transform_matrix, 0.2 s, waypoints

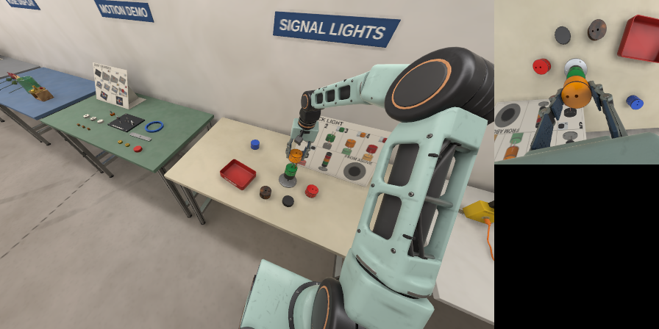R 579 157 206, 7 1 -100, -15 99 0, 56. Base. Camera -8 164 762, 61 25 -76, 38 -93 0
matrix: -0.987 -0.149 0.067 0.579 -0.148 0.989 0.010 0.157 -0.068 0.000 -0.998 0.206; gripper: 0.056
base: 0.000 0.000 0.000

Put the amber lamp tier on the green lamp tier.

matrix: -0.988 -0.140 0.070 0.579 -0.139 0.990 0.010 0.157 -0.070 0.001 -0.998 0.176; gripper: 0.047
